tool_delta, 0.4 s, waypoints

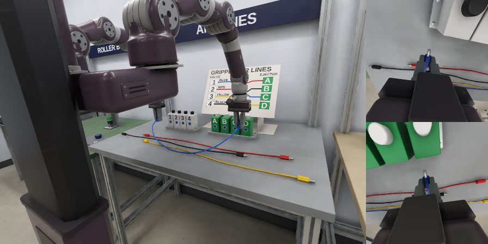R 247 285 844, 1 100 1, 84 0 -54, 16. L -177 290 1110, 0 100 0, 84 0 -54, 16. Base. Camera 1200, -2 28 96, 100 8 0

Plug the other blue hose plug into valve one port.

R503489507500500499484 L505509506500500500485 B500500500
